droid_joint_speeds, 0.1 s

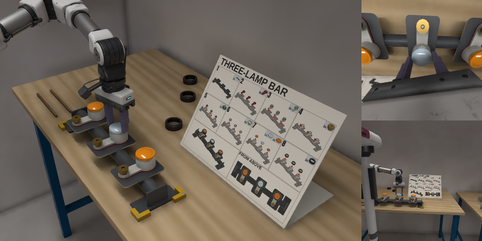R joints -28 101 93 123 82 82 71, 576 -224 108, -1 0 -100, -25 97 0, 49. Torso joints 683. Base. Camera 179 -1072 711, 50 68 -54, 80 -59 -1

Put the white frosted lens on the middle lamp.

[0.00, 0.00, 0.00, 0.00, 0.00, 0.00, 0.00, 0.42, 0.000, 0.000, 0.000, 0.00]
